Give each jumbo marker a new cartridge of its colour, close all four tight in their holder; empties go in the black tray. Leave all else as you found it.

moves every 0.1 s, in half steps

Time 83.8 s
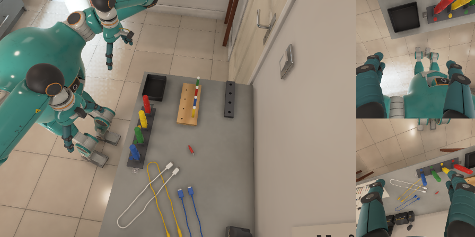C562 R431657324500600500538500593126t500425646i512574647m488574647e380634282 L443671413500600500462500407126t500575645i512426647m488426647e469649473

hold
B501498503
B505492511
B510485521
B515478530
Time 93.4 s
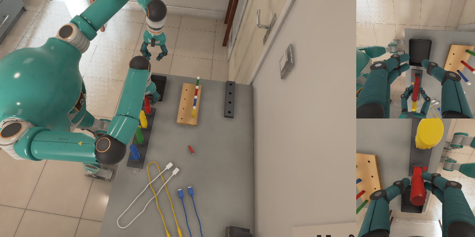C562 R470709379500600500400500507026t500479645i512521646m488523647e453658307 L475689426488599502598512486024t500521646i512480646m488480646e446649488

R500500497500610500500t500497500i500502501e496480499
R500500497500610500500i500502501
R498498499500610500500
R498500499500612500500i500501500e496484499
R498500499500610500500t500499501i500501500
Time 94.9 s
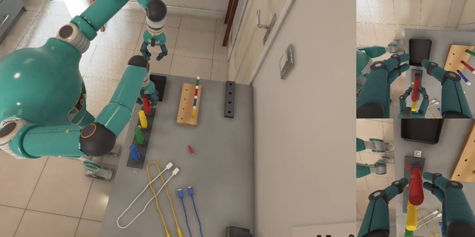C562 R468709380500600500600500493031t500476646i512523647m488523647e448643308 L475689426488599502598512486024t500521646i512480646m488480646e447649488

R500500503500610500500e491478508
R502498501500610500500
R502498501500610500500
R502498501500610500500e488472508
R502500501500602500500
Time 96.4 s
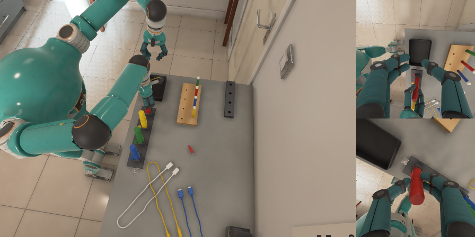C562 R469709380500600500551500414018t500482646i512517646m488518647e446636310 L475689426488599502598512486024t500521646i512480646m488480646e447649488

R498502499500404500500t500518492i500487495m500486495
R498500499500394500500t500515493i500490496m500488495
R500498497500390500500t500514495i500490497m500487496e508520491
R500500497500390500500t500515494m500487495
R500500497500390500500t500517493i500488496m500485495
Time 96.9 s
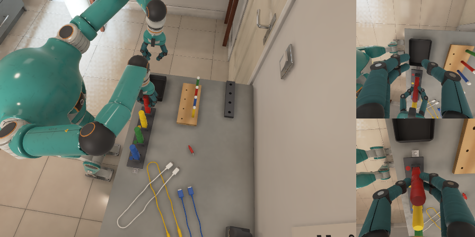C562 R468709380500600500600500497016t500484645i512516646m488518646e448642308 L475689426488599502598512486024t500521646i512480646m488480646e447649488

R500500497500390500500t500518492m500484494e508522491
R501500496500388500500
R503500497500390500500t500517493
R501500498500390500500i500489496m500485495e505518497
R501500498500390500500
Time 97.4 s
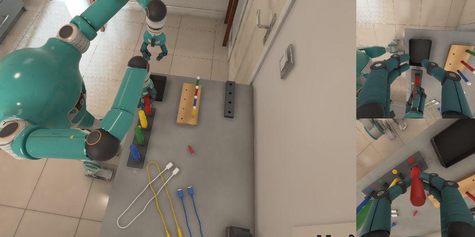C562 R468709379500600500553500585016t500484645i512516646m488518647e450648307 L475689426488599502598512486024t500521646i512480646m488480646e447649488

R501500498500390500500t500516493m500486494
R501500498500390500500t500515494m500486495e506518499
R501500498500390500500i500490497
R503500500500388500500e505514504
R502500501500388500500t500515494
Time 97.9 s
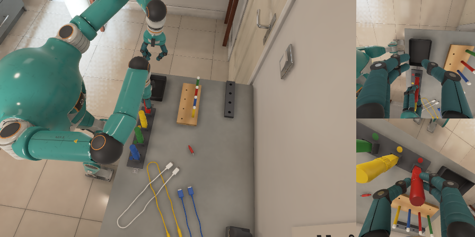C562 R469709379500600500453500588016t500484645i512516646m488518646e452653306 L475689426488599502598512486024t500521646i512480646m488480646e447649488

R502500501498390499500
R502500501498390499500e503512503
R503500503500388500500t500514495i500491497m500487496
R500500503500388500500t500513495
R500500503500390500500m500488496e503512503
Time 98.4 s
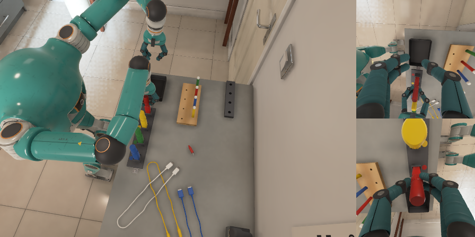C562 R469709379500600500400500504016t500483645i512516646m488518647e453658307 L475689426488599502598512486024t500521646i512480646m488480646e447649488

R500500503500390500500i500492497
R500500503500390500500t500512495i500493497m500489496
R500500503500390500500e503510503
R502500501500396500500t500511496i500493498
R500500500500434500500
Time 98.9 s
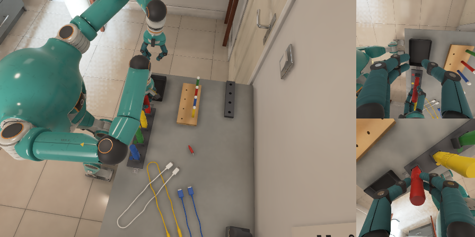C562 R469709380499600500441500419016t500484645i512516646m488518647e453661308 L475689426488599502598512486024t500521646i512480646m488480646e447649488

Ri500493498
Rt500508497i500495498m500491497
hold
Rt500506498i500496499m500494498
R500500500501502498500t500502499i500499499m500498499
R500502500501510498500t500499500i500501500m500501500
R500502500500544500500t500498500i500502500m500502500
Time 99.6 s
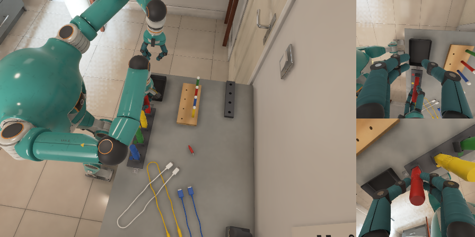C562 R469709380500600500441501419019t500482646i512517646m488519647e453662307 L475689426488599502598512486024t500521646i512480646m488480646e447649488

R501500498499582502500t500497500i500503500m500503500e498488499
R501500498500602500500t500496500i500504500m500504500
R501500498500608500500t500495500i500505500m500504500e497486497
R500500497500610500500m500502500
R498500499500610500500e495482496
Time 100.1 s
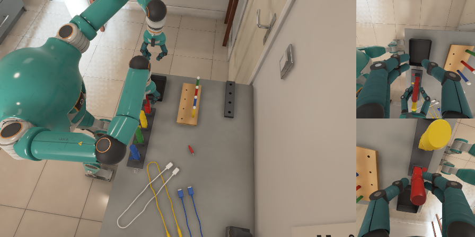C562 R470709379500600500400500497030t500476646i512522646m488524647e453658307 L475689426488599502598512486024t500521646i512480646m488480646e446649488

R498500499500610500500
R498498499500610500500
R498498499500612500500e496482499
R498500499500610500500
R499500502500610500500
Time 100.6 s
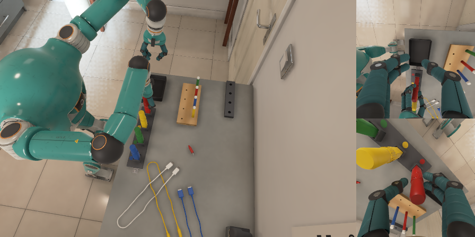C562 R469709379500600500447500585031t500476646i512523646m488524647e452654306 L475689426488599502598512486024t500521646i512480646m488480646e447649488

R497500500500610500500e494480498
R497500500500610500500
R499500502500610500500
R499502502502610501500e494482501
R499500502500612500500
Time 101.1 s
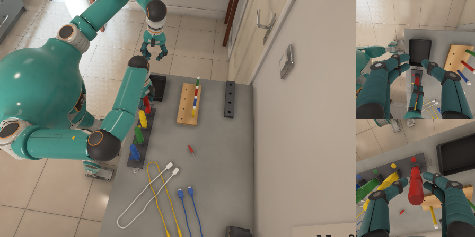C562 R468709379500600500547500589031t500476646i512523646m488524647e450649307 L475689426488599502598512486024t500521646i512480646m488480646e447649488

R499498502500610500500
R499500502500610500500e493480502
R500500500500610500500
R500500503500610500500
R502500501500610500500e492478507
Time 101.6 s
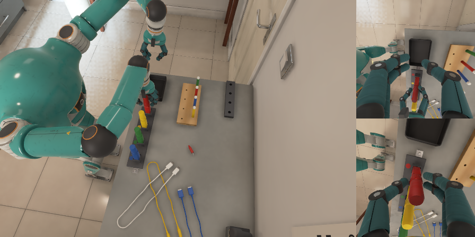C562 R468709380500600500600500504031t500476646i512523646m488524647e449644308 L475689426488599502598512486024t500521646i512480646m488480646e447649488

R500500503501610498500
R502500501500610500500e488470508
R502500501500610500500
R504498501500610500500
R503500500500604500500
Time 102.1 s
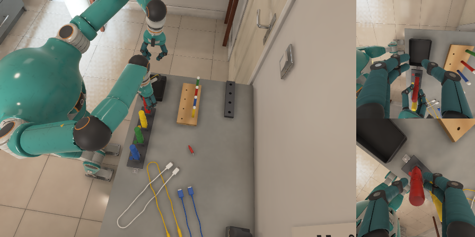C562 R469709380500600500554500416031t500476646i512523646m488524647e446637310 L475689426488599502598512486024t500521646i512480646m488480646e447649488

R500500500500564500500
R499500502500522500500
hold
hold
R501500498500498500500t500505500i500497501m500495500
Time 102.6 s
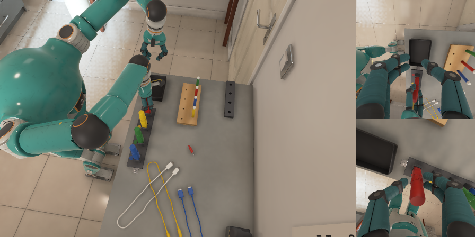C562 R469709380500600500528500404031t500476646i512523646m488524647e445636311 L475689426488599502598512486024t500521646i512480646m488480646e447649488

R501500498500496500500i500496501m500494500
R500498500500494500500t500505500i500495500
R498500499500486500500t500505500i500494500m500495500
R498500499500456500500t500509497i500493498m500493498e503506497
R498500499500422500500t500518492i500487495m500486494
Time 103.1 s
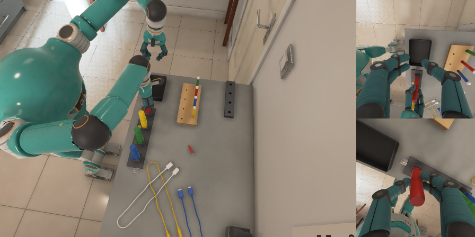C562 R469709380500600500544500410019t500482646i512517647m488519647e446636310 L475689426488599502598512486024t500521646i512480646m488480646e447649488

R497500500500402500500t500514494i500491496m500488495
R498500499500394500500t500515494i500491497m500486495e509522492
R498498499500392500500i500491497
R498500499500390500500t500516493i500490496m500484494e508520493
R498500499500388500500t500518493i500488496m500483494
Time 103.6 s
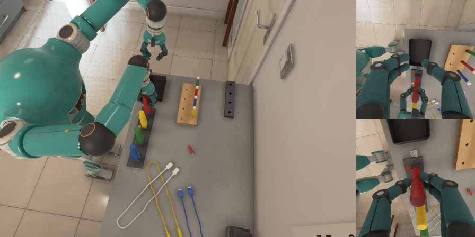C562 R468709380500600500599500487016t500484645i512515646m488518647e448643308 L475689426488599502598512486024t500521646i512480646m488480646e447649488

R500500497500390500500t500519491i500487495m500482493
R500500497500390500500t500518492i500488496e507520495
R501498498500390500500i500489496m500483494
R501498498500390500500t500517493i500490496e505518497
R501500498500390500500t500516493
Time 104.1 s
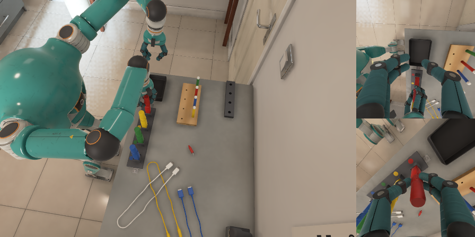C562 R468709379500600500561500579015t500484645i512515646m488518647e450648307 L475689426488599502598512486024t500521646i512480646m488480646e447649488

R501500498500390500500m500484494e505518497
R501498498500388500500t500515494i500491497
R503500500500390500500
R503500500500390500500e505514504
R502500501498388499500m500485495
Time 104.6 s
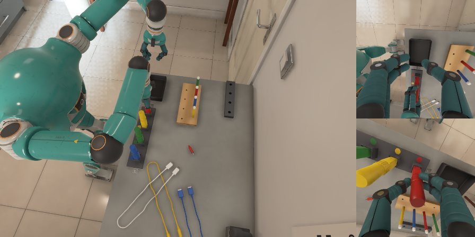C562 R469708379500600501463499593016t500483645i512515646m488518647e452654306 L475689426488599502598512486024t500521646i512480646m488480646e447649488

R502500501498390499500i500492497
R502500501500390500500e503512503
R502500501500390500500
R502500501500388500500t500514495
R503500503500390500500m500486495e503512503
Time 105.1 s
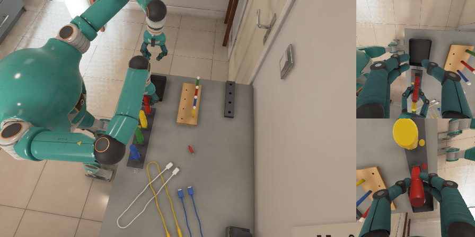C562 R469708379500600500401500514016t500483645i512515646m488518647e453658307 L475689426488599502598512486024t500521646i512480646m488480646e447650488

R502500501498390499500i500493498
R500500503498390499500t500513495
R499500504500390500500t500512495i500494498m500488496
R500500503500396500500t500511495i500494498m500489496e502508501
R499500502500436500500i500495498
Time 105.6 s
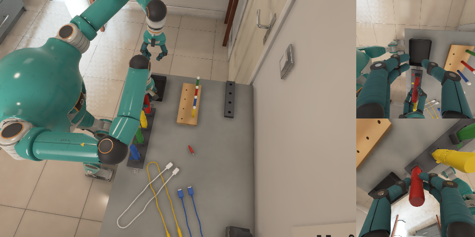C562 R469708380500600500436500423016t500483645i512515646m488518647e453661308 L475689426488599502598512486024t500521646i512480646m488480646e447649488

R500500500500478500500t500509497i500496499m500490497
Rt500508497i500497499
Rt500509497i500496499
Rt500507497i500497499m500492497
R500500500500502500500t500502499i500499499m500497499
R499500502500510500500t500499500i500501500m500501500
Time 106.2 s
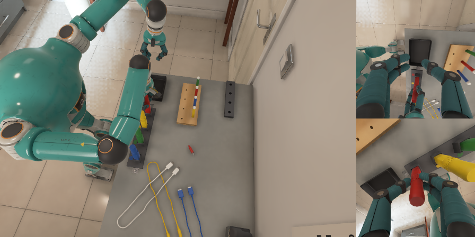C562 R469708380500600500444500417017t500483645i512515646m488518647e453661308 L475689426488599502598512486024t500521646i512480646m488480646e447649488

R500500500500546500500t500498500i500502500m500502500
R501500498500582500500t500497500i500504500m500503500
R501500498501602498500t500496500i500505500m500504500e498488496
R500500497500608500500t500495500i500506500m500504500
R500500497500610500500m500502500e495482496
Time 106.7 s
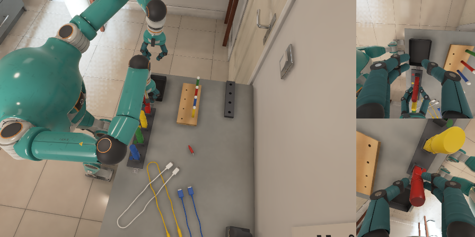C562 R469708379500600500403500477027t500477646i512521646m488523647e453659307 L475689426488599502598512486024t500521646i512480646m488480646e446649488

R500502497500610500500 Le498498499
R498500499500610500500
R498498499500610500500
R498500499500610500500
R498498499500610500500e495484496
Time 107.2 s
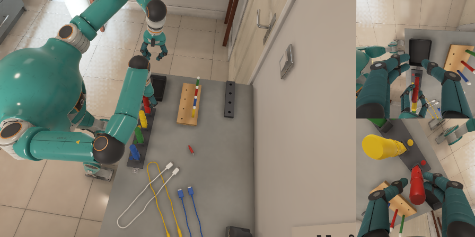C562 R469708379500600500431500572031t500475646i512523646m488524647e452656307 L475689426488599502598512486024t500521646i512480646m488480646e446649488

R498500499500610500500
R497500500500610500500e494480498
R497500500500610500500
R499500502500610500500
R499500502502610501500e494480501
